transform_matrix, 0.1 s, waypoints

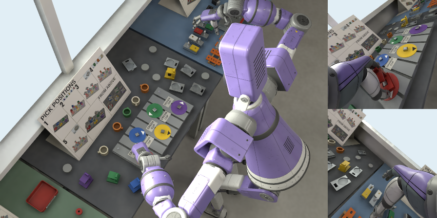R 442 -389 182, 0 0 -100, 98 18 0, 96, tips 15 -12 123, 23 106 124, 6 106 125, -10 40 66. L 377 272 42, -1 -2 -100, -85 52 -1, 44, tips 15 -17 124, 24 -75 125, 7 -75 125, -10 -43 55. Base. Camera 32 742 1623, 22 -40 -89, -85 -52 2
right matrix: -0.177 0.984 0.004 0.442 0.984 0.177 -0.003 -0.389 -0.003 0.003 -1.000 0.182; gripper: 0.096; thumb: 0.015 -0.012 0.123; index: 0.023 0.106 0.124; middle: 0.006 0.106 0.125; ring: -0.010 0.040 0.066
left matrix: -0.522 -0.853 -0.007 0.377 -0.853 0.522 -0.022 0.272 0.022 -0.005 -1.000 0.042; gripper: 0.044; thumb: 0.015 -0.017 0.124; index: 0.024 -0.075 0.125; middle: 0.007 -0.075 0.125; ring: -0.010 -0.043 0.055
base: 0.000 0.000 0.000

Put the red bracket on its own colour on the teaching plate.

right matrix: -0.179 0.984 0.005 0.441 0.984 0.179 -0.003 -0.390 -0.004 0.004 -1.000 0.183; middle: 0.005 0.106 0.125; ring: -0.010 0.039 0.067
left matrix: -0.523 -0.852 -0.008 0.377 -0.852 0.523 -0.023 0.272 0.024 -0.006 -1.000 0.045; gripper: 0.047; thumb: 0.015 -0.015 0.124; index: 0.024 -0.077 0.125; middle: 0.007 -0.077 0.125
